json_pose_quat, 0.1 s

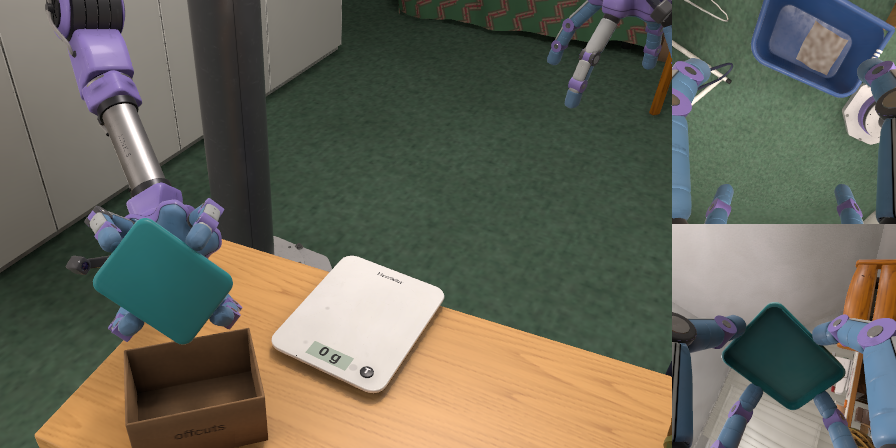R 686 -509 206, 80 -38 46, 60 50 -63, 114, tips 0 -67 178, 55 0 178, 0 67 179, -50 0 178. L 736 258 232, 0 0 -100, 0 -100 0, 195, tips 0 110 179, 110 0 179, 0 -110 179, -110 0 179. Camera 1199 -715 679, -60 52 -60, 64 76 1
{"right": {"position": [0.686, -0.509, 0.206], "rotation": [0.698, -0.087, 0.512, -0.493], "gripper": 0.114, "thumb": [0.000, -0.067, 0.178], "index": [0.055, 0.000, 0.178], "middle": [0.000, 0.067, 0.179], "ring": [-0.050, 0.000, 0.178]}, "left": {"position": [0.736, 0.258, 0.232], "rotation": [0.001, -1.000, 0.000, -0.001], "gripper": 0.195, "thumb": [0.000, 0.110, 0.179], "index": [0.110, 0.000, 0.179], "middle": [0.000, -0.110, 0.179], "ring": [-0.110, 0.000, 0.179]}}

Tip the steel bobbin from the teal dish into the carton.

{"right": {"position": [0.686, -0.509, 0.212], "rotation": [0.708, -0.086, 0.496, -0.495], "gripper": 0.100, "thumb": [-0.001, -0.054, 0.176], "index": [0.044, -0.002, 0.175], "middle": [-0.003, 0.049, 0.176], "ring": [-0.034, 0.001, 0.173]}}
